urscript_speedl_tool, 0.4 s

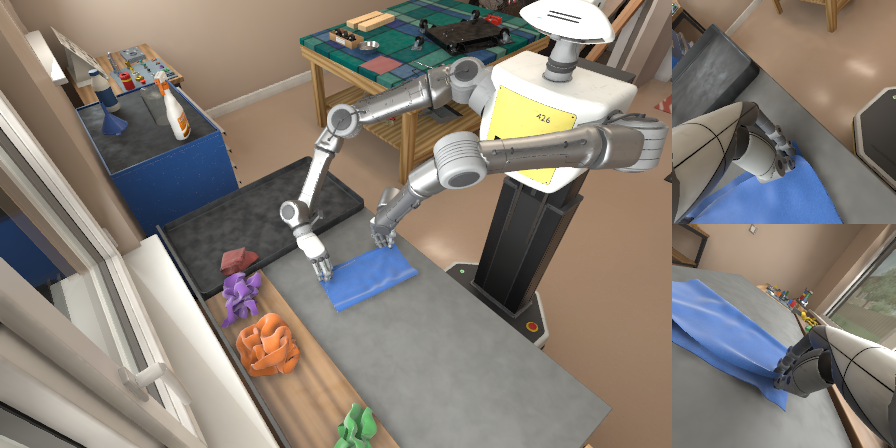R -107 1039 781, 16 94 -30, 44 -34 -83, 3, tips 18 45 135, 25 62 137, 7 67 135, -11 59 132. L 110 1038 902, 15 94 -30, 44 -34 -83, 0, tips 17 -39 134, 26 -54 136, 6 -54 136, -12 -54 132. Base. Camera 1061, -5 72 70, 100 7 0

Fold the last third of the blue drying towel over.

speedl(in_tool([-0.001, -0.012, -0.011, 0.00, 0.00, 0.00]), a=5) # right
rq_move(135) # right
set_thumb([-0.008, -0.077, 0.005]) # right
set_index([0.001, 0.055, 0.000]) # right
set_middle([0.000, 0.032, 0.002]) # right
set_ring([0.000, 0.038, -0.003]) # right
speedl(in_tool([0.001, -0.010, -0.012, 0.00, 0.00, 0.00]), a=5) # left
rq_move(143) # left
set_thumb([-0.008, 0.055, 0.004]) # left
set_index([0.000, -0.062, 0.001]) # left
set_middle([-0.001, -0.050, 0.001]) # left
set_ring([0.000, -0.049, -0.002]) # left
set_base([0.000, 0.000, 0.000])
